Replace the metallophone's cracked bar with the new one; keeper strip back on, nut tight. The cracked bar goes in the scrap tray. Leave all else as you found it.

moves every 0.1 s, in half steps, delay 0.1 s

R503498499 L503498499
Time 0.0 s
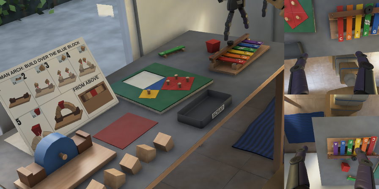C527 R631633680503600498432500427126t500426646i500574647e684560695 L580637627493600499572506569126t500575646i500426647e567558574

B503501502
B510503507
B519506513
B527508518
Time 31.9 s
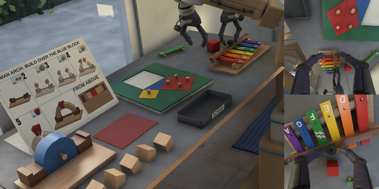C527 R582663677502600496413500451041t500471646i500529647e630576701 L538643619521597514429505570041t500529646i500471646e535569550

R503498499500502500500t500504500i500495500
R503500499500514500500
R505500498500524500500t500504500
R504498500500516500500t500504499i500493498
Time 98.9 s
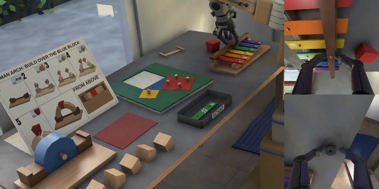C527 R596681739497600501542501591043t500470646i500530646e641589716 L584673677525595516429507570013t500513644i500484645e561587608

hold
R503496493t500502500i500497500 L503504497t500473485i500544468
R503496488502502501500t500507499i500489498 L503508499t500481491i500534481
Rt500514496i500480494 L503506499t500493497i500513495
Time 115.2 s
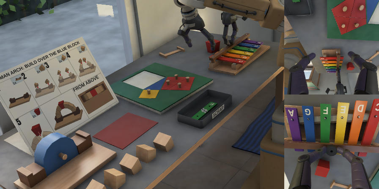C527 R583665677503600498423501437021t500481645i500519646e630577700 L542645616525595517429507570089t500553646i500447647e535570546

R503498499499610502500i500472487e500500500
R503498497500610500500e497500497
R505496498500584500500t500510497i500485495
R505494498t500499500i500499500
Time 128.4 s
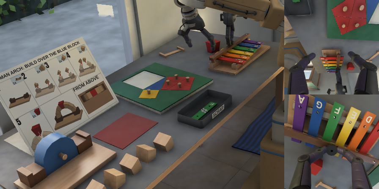C527 R583665676504600498445500417021t500481645i500519645e630578700 L542645616525595517429507570089t500553646i500447647e535570546

R503498499500612500500e498496495
R503498499500612500500e499498497
R502498501500604500500t500517493i500473488
R504496502500562500500t500506498i500490497e498504499
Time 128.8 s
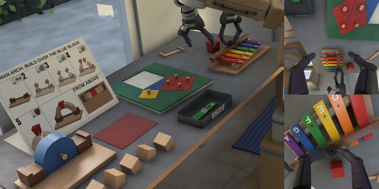C527 R582665678502600496403501475021t500481645i500519645e630577700 L542645616525595517429507570089t500553646i500447647e535570546

R504494500500512500500t500499500i500501500
R504494500502456501500t500497500i500503500
R503494499499416502500t500496500i500505500
R503494499500402500500t500493500i500507500
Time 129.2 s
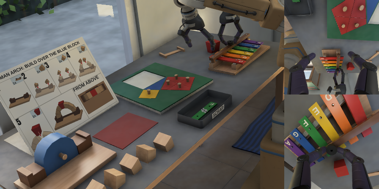C527 R582664678502600497405501469027t500478645i500521646e630576700 L542645616525595516429507570089t500553646i500447647e535570546

R503496499500398500500t500492501i500508501e498478484
R503498499500396500500t500495501i500505501
R503498499500398500500
R504498502500398500500
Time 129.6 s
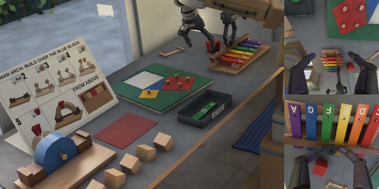C527 R583664676504600499453501412042t500470646i500529646e630572697 L542645616525595516429507570089t500553646i500447647e535570546

R504498502500400500500t500501500e498482484
R504498500500398500500
R503498499500396500500
R503498499500398500500
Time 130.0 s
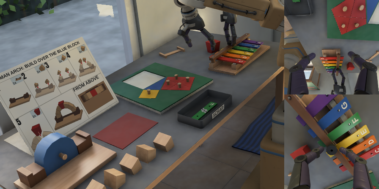C527 R585664675504600502528501404041t500471646i500529647e630568694 L542645616525595516429507570089t500553646i500447647e535570546

R502496501499400502500e501494494
R504496502499398502500e499504502
R504496500500398500500
R503496499500396500500e497502497
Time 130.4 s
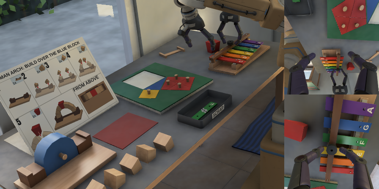C527 R586664677501600504591500460041t500471646i500529647e631565692 L542645616525595516429507570089t500553646i500447647e535570546

R503496499500398500500e497506501
R504498500500398500500
R504498500500396500500e497504501
R502498501500398500500
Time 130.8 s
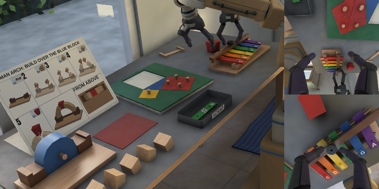C527 R587664678499600504596500526041t500471646i500529647e631565692 L542645616525595517429507570089t500553646i500447647e535570546

R502500501500400500500e497506501
R502498501499400502500e498508504
R502498501499398502500
R502496501500396500500e498502499
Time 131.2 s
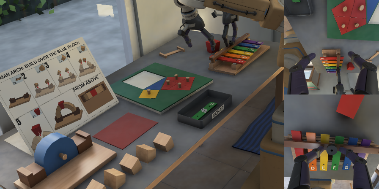C527 R586664680496600501543501590041t500471646i500529647e631565692 L542645616525595516429507570089t500553646i500447647e535571546

R504496500500404500500
R504498502500440500500
R504498502500478500500
R503498499
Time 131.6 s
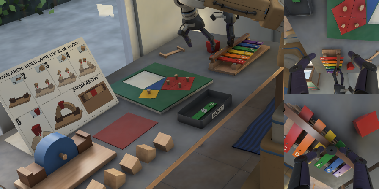C527 R585664680496600500498500600041t500471646i500529647e631565692 L542645616525595516429507570089t500553646i500447647e535570546

hold
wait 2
R504500502500486500500t500503499i500496499e497512507
R505504502500476500500t500511497i500485496
R505502502500482500500t500505500i500495500
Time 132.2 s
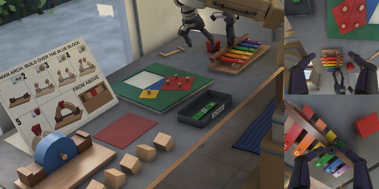C527 R585664680496600499494500600040t500472646i500528647e631565692 L542645616525595517429507570089t500553646i500447647e535570546

Rt500503501i500497501
Rt500499501i500500501
Rt500511496i500483494
Rt500522491i500469486
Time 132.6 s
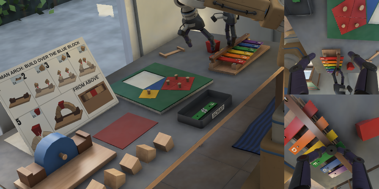C527 R585665680496600499486500599028t500477646i500522646e631566693 L542645616525595516429507570089t500553646i500447647e535570546

Rt500526488i500464481
Ri500466482
R503498499500506500500i500466482
R503498499500542500500
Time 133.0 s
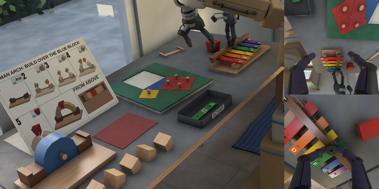C527 R585665680496600499486500599021t500480645i500518645e631566693 L542645616525595516429507570089t500553646i500447647e535570546

R503498499500582500500
R503498499500600500500
R502498501500600500500
R502498501500602500500
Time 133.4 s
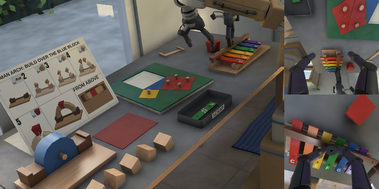C527 R586665680497600501545500589021t500480645i500518645e631569695 L542645616525595517429507570089t500553646i500447647e535570546

R502498501502602501500
R501498503502604501500
R503498503500600500500
R503498503500602500500
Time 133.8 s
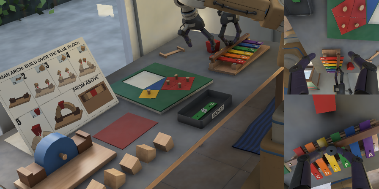C527 R587665678498600503594500533021t500480645i500518645e630574698 L542645616525595517429507570089t500553646i500447647e535570546

R504498502500604500500
R504498502500602500500e499506502
R504496502500600500500
R504496502501602498500e496500494
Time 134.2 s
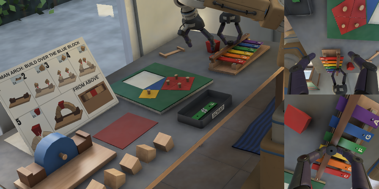C527 R586665676501600503590500457021t500480645i500518645e630577700 L542645616525595516429507570089t500553646i500447647e535570546

R504496502501602498500
R504496502502600501500e497500497
R504496502500600500500
R505496502500602500500e499498497
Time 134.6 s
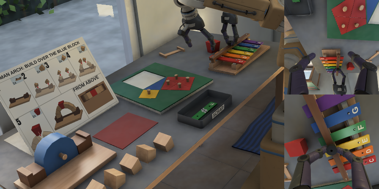C527 R584665675504600501526500403021t500480645i500518645e630578700 L542645616525595517429507570089t500553646i500447647e535570546

R505496502500602500500
R506496501500604500500e499498497
R506496501500604500500
R504496500500600500500t500523490i500466482e499498497
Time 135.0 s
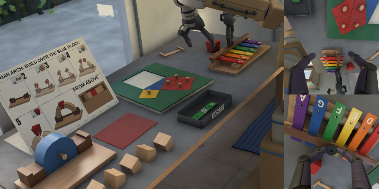C527 R583665676504600499459500409021t500481645i500518645e630577700 L542645616525595516429507570089t500553646i500447647e535570546

R504498500500602500500
R504498500500600500500e497500497
R504498500500602500500
R504498500500604500500e497502497
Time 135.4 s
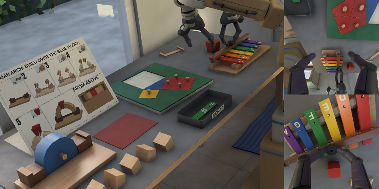C527 R582665678501600497404501473021t500481645i500518645e630578700 L542645616525595517429507570089t500553646i500447647e535570546

R504498500500596500500t500522490i500467483e499500497
R504498500500560500500
R503498499
hold
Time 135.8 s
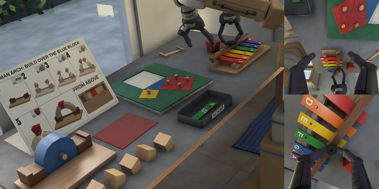C527 R582665679500600496401501517021t500481645i500518645e630578700 L542645616525595517429507570089t500553646i500447647e535571546

hold
Rt500512496i500482493
R505496498t500499500i500499500
R504480500t500498500i500502500
R505460502500498500500t500499500i500500499
R509432504500478500500t500498500i500501500e517448492
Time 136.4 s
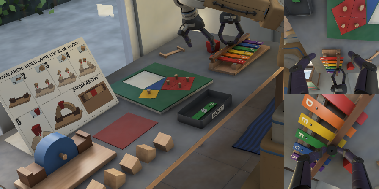C527 R583664679500600496401501517026t500479645i500521646e630577700 L542646616526595516429507570089t500553646i500447647e535571546

R516416507500454500500t500496500i500504500e528424486
R539422521500432500500t500483501i500518501e548428506
R565438535498418499500t500493501i500507501e565444531
R585460546498418499500t500485501i500516501e576462547
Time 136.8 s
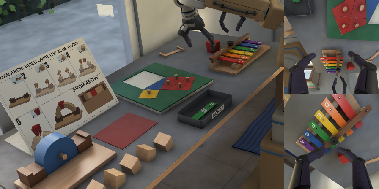C527 R586648680501600497401500485035t500473645i500525646e638563700 L542645616526595517429507570089t500553646i500447647e535570546

R593478552500424500500t500495500i500505500e581474549
R594488550501430498500t500484500i500517500
R587492545501434498500t500496500i500505500
R567496536499448497500t500486500i500515500
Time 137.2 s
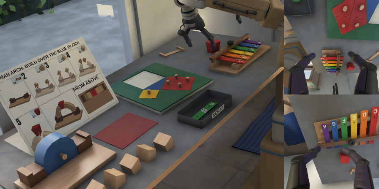C527 R606643690502600498426500433061t500460646i500538647e656556711 L542645616526595516429507570089t500553646i500447647e535570546

R546496525499466497500t500486500i500515500
R524498511501484498500
hold
hold
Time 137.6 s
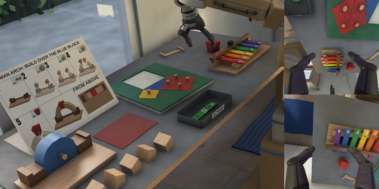C527 R616642695503600498447500415095t500444647i500555647e667556716 L542645616525595516429507570089t500553646i500447647e535570546

hold
hold
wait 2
R501496498 L503498499
hold
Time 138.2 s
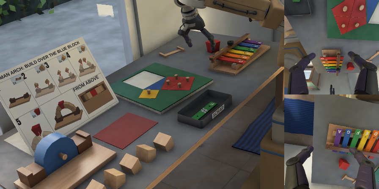C527 R616642695503600498447500415099t500442646i500558647e666556716 L542645616525595516429507570089t500553646i500447647e535570546

hold
R503498499
hold
hold
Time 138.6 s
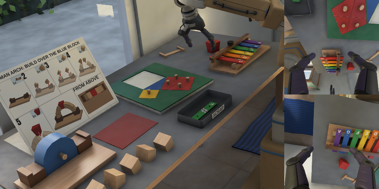C527 R616642695503600498447500415099t500442646i500558647e666556716 L542646616525595516429507570089t500553646i500447647e535570546

hold
hold
hold
hold
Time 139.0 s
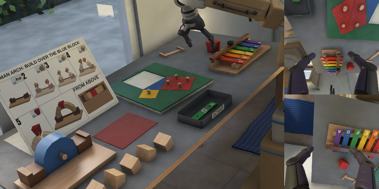C527 R616642695503600498447500415099t500442646i500558647e666556716 L542646616525595516429507570089t500553646i500447647e535570546

done
